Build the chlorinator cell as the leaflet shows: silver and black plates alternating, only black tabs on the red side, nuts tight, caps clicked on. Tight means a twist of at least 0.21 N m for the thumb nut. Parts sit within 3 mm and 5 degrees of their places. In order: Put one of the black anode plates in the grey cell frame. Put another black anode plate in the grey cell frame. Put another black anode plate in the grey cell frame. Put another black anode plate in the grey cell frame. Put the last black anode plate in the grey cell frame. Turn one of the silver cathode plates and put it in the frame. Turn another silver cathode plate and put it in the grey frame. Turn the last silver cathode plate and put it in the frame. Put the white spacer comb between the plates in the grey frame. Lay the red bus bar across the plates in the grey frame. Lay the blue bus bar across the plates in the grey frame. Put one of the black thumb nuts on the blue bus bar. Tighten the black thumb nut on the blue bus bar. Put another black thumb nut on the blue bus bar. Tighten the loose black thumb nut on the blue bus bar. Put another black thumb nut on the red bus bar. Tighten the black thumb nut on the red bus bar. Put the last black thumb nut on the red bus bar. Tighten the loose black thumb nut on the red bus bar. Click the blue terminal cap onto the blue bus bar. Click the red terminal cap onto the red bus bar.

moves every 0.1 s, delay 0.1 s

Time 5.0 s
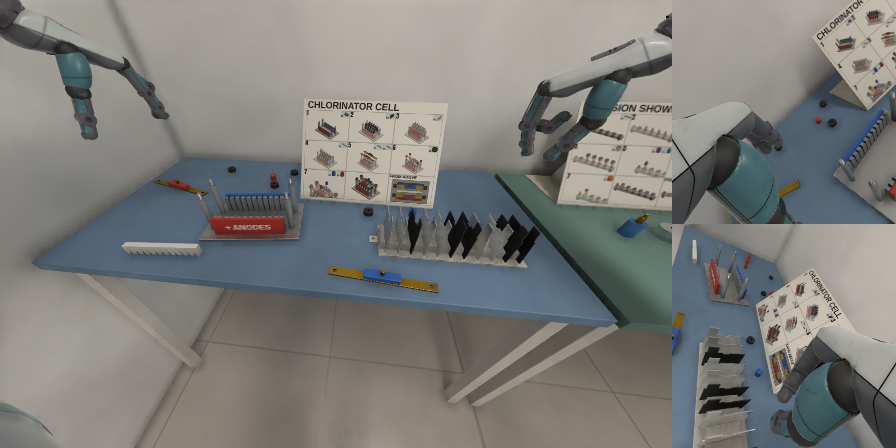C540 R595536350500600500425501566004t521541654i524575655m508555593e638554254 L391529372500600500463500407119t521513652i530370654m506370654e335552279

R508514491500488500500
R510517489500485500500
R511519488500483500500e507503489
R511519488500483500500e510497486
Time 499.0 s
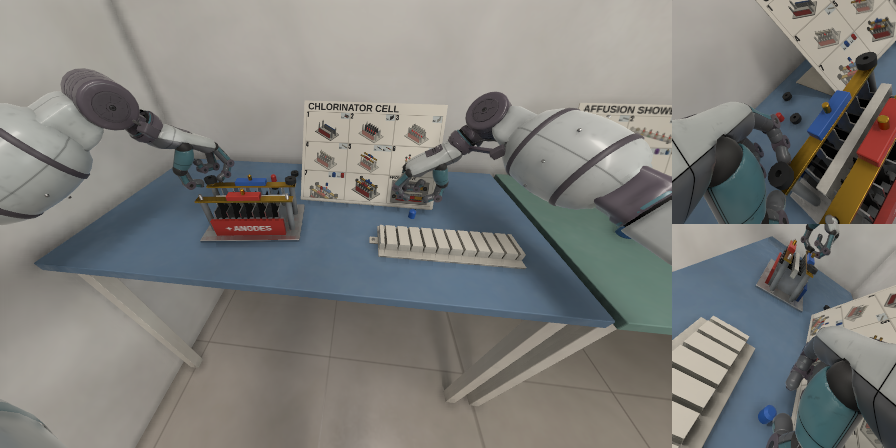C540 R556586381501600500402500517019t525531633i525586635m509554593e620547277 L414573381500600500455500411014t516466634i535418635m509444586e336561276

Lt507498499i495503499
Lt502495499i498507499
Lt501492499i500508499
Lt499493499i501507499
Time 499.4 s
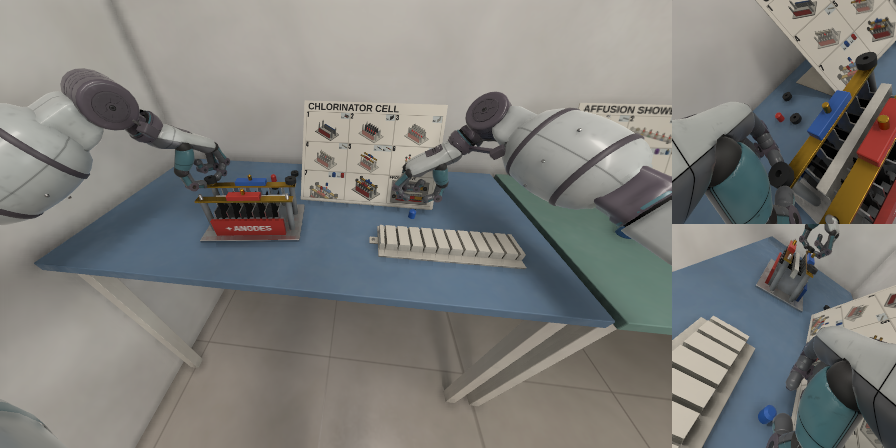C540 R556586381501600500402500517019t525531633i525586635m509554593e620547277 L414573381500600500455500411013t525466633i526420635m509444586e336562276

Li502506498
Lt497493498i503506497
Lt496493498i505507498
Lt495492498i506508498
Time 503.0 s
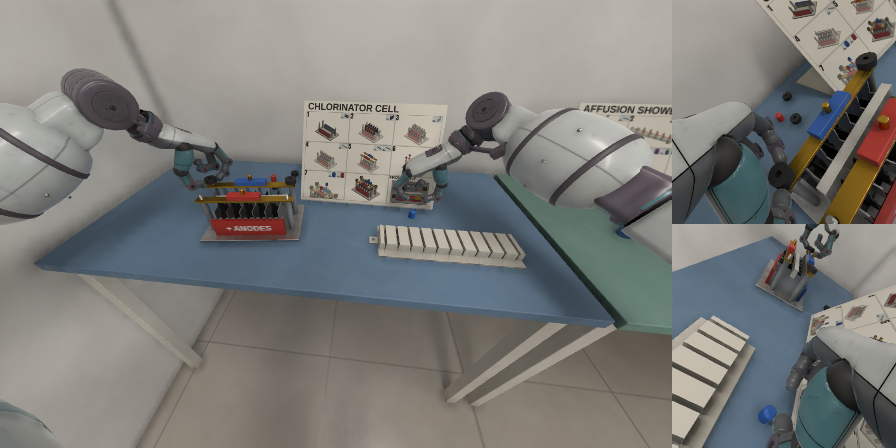C540 R556586381501600500402500517019t525531633i525586635m509554593e620547277 L414573381500600500455500411016t523467633i530417635m509444586e336561276

Lt502494499i499508498
Lt501493499i500508498
Lt499494499i501507499
Li502506498
Lt497493498i504506498
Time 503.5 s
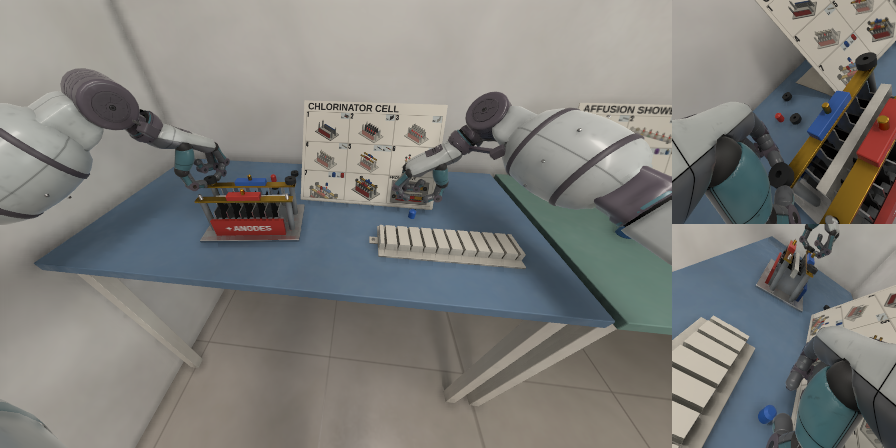C540 R556586381501600500402500517019t525531633i525586635m509554593e620547277 L414573381500600500455500411012t524465634i526421635m509444586e336561276

Lt496493498i505507498
Lt494492498i505508498
Lt494491498i505508497
Lt495491498i504509497
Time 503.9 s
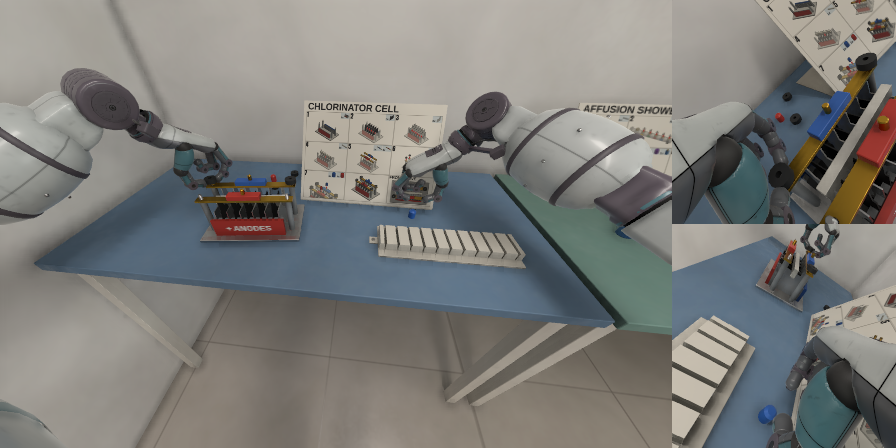C540 R556586381501600500402500517019t525531633i525586635m509554593e620547277 L414572381500600500455500411010t518464634i533422635m509444586e336561276

Lt497490498i503509497
hold
Lt496499500i502501500
Lt496502500i503498500
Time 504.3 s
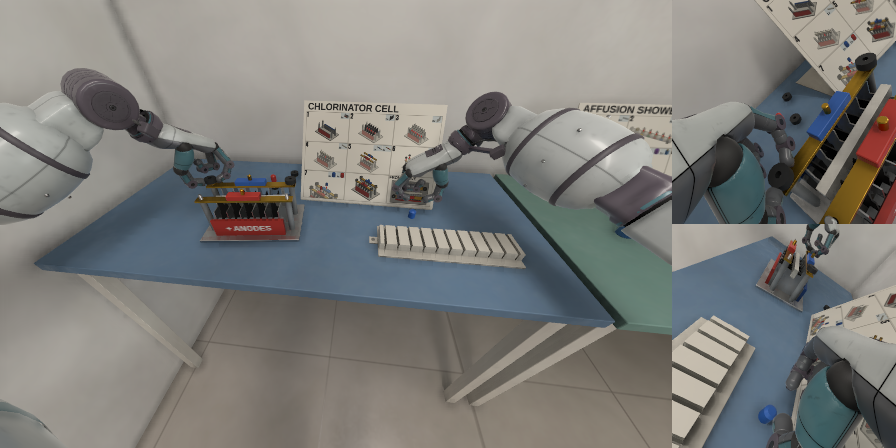C540 R556586381501600500402500517019t525531633i525586635m509554593e620547277 L414572381500600500455500411005t512460633i540425635m509444586e336561276

Lt498504500i502497500
Lt503505500i497495500
Lt510505500i490494500
Lt514504500i486495500
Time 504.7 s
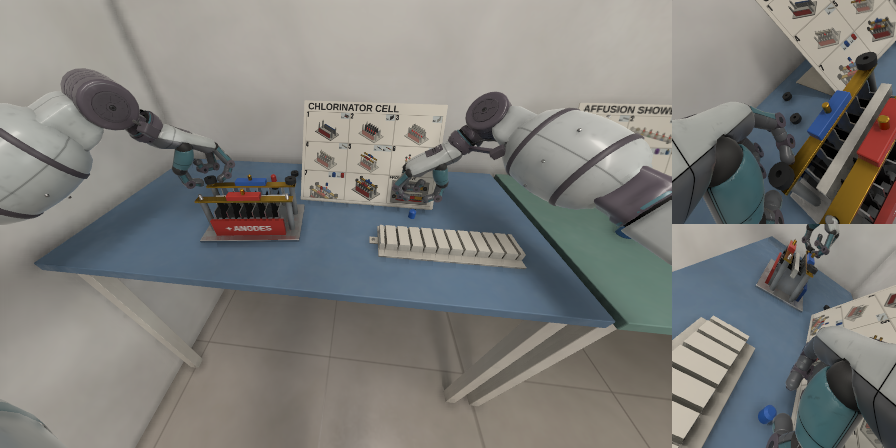C540 R556586380501600500402500517019t525531633i525586635m509554593e620547277 L414573381500600500455500411011t511464633i540421635m509444586e336561276

Lt512502500i488498500
Lt508499499i494502499
Lt503496499i498506498
Lt501493499i500508498
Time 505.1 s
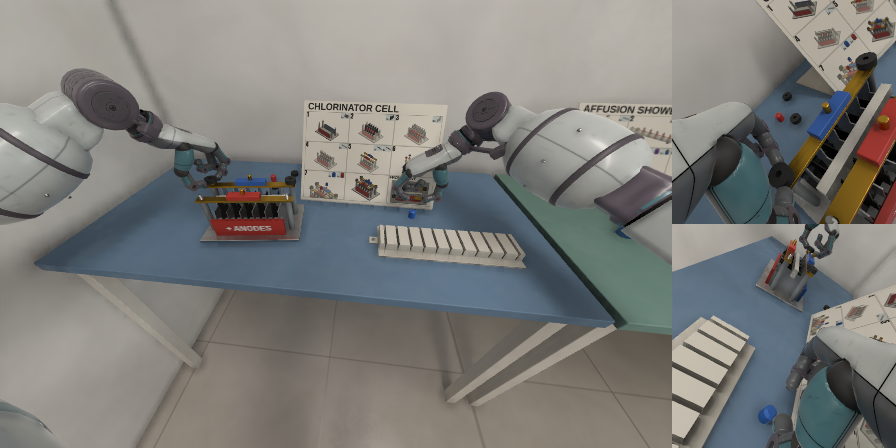C540 R556586381501600500402500517019t525531633i525586635m509554593e620547277 L414573381500600500455500411014t525466633i527419635m509444586e336561276

Lt500493499i501507498
Lt499494499
Lt497494498i503506498
Lt496494498i504507498
Lt495493498i506508498
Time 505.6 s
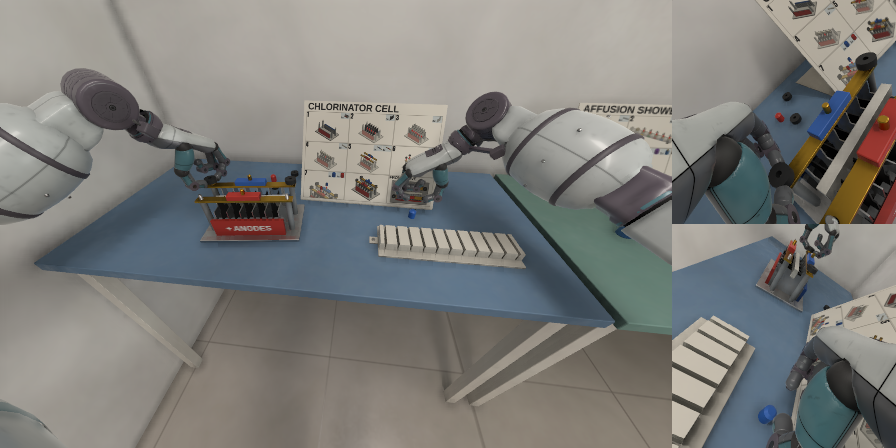C540 R556586381501600500402500517019t525531633i525586635m509554593e620547277 L414573381500600500455500411012t524464634i527420635m509444586e336561276

Lt495492498i506508498
Lt495491498i504509497
Lt497491498i503509497
Lt498491499i501509498
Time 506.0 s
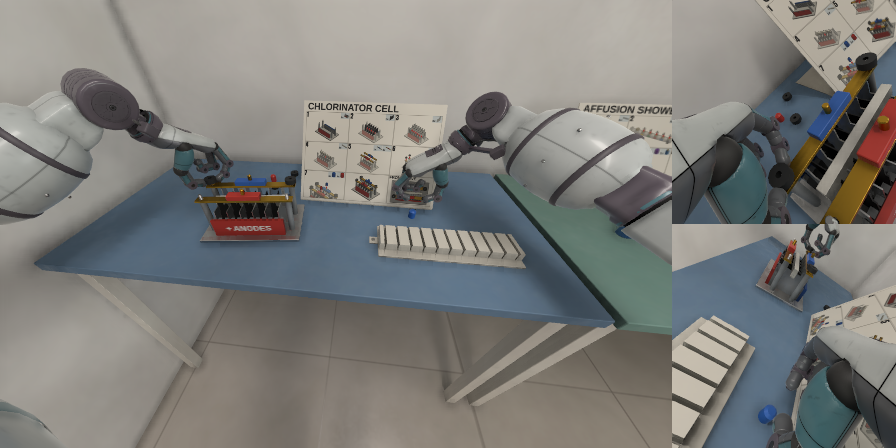C540 R556586380501600500402500517019t525531633i525586635m509554593e620547277 L414573381500600500455500411008t515462633i536423635m509444586e336561276

Lt497498500i503503500
Lt496501500i503499500
Lt496503500i502498499
Lt501504500i499496499
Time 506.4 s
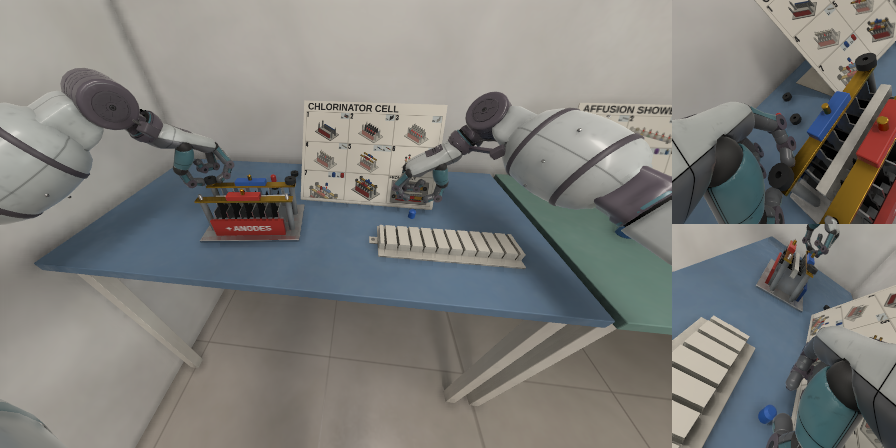C540 R556586381501600500402500517019t525531633i525586635m509554593e620547277 L414572381500600500455500411005t510460634i541425635m509444586e336561276

Lt508505500i493494500
Lt514505500i488494500
Lt514504500i486496500
Lt509501499i491500499
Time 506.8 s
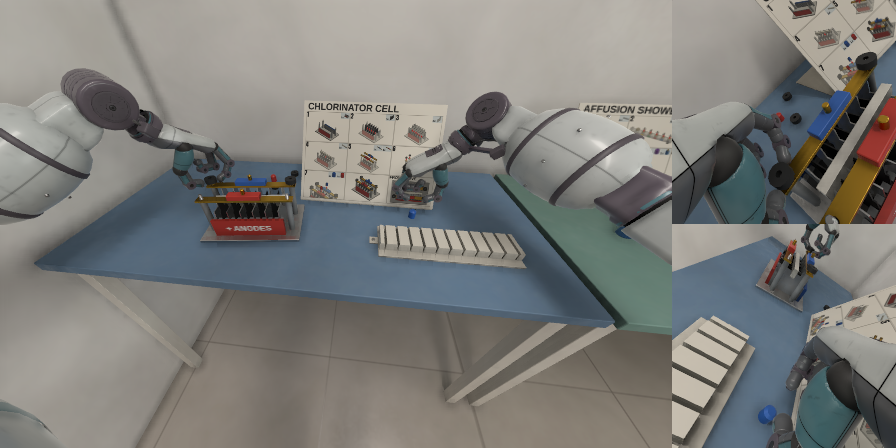C540 R556586381501600500402500517019t525531633i525586635m509554593e620547277 L414573381500600500455500411014t516465633i535419635m509444586e336561276

Lt504497499i496505499
Lt502493499i500508499
Lt500492499i501508499
Lt499493499
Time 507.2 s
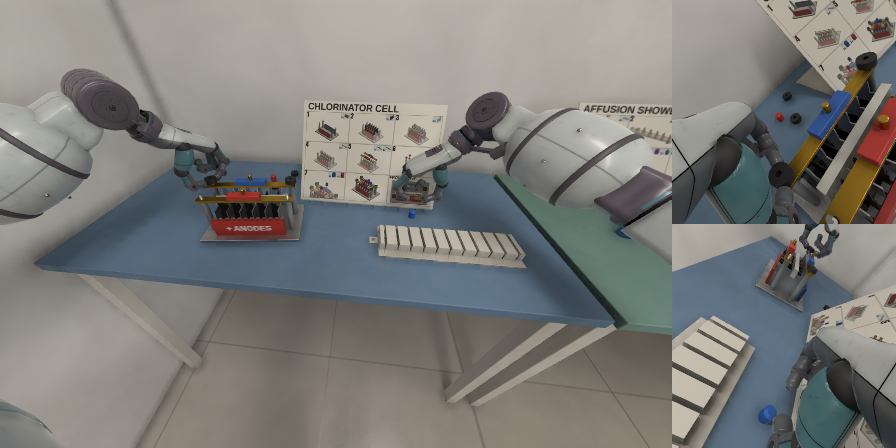C540 R556586381501600500402500517019t525531633i525586635m509554593e620547277 L414573381500600500455500411013t525466633i526420634m509444586e336562276

Lt498493498i502506498
Lt497493498i504506498
Lt496492498i505507498
Lt495492498i505508498
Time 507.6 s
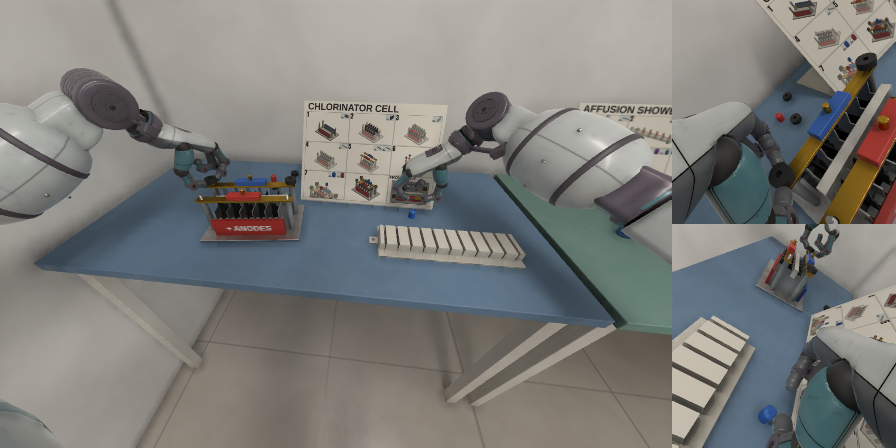C540 R556586381501600500402500517019t525531633i525586635m509554593e620547277 L414572381500600500455500411012t522465634i528421635m509444586e336561276

L500501500t495491498i505508497
Lt496490498i504509497
Li503509497
Lt497497500i503503500
